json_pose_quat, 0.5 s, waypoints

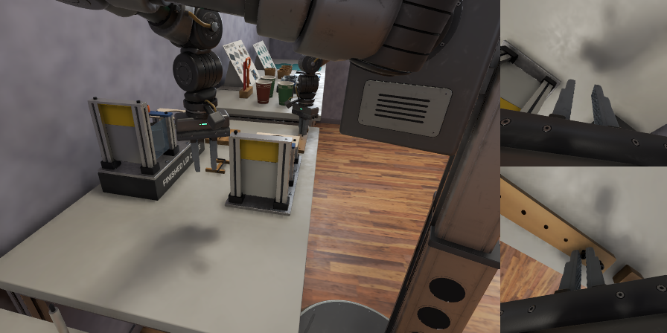R 443 -473 836, 1 0 -100, 92 -38 1, 9. L 410 215 989, 0 0 -100, 69 72 0, 26. Base. Camera 14 666 1301, 46 -75 -47, -85 -53 1
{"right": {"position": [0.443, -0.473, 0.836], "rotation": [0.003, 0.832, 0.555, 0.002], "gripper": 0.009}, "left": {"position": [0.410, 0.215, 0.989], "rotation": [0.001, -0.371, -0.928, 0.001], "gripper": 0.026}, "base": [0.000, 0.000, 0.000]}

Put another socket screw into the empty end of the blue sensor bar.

{"right": {"position": [0.443, -0.471, 0.855], "rotation": [0.003, 0.829, 0.559, 0.002], "gripper": 0.000}}
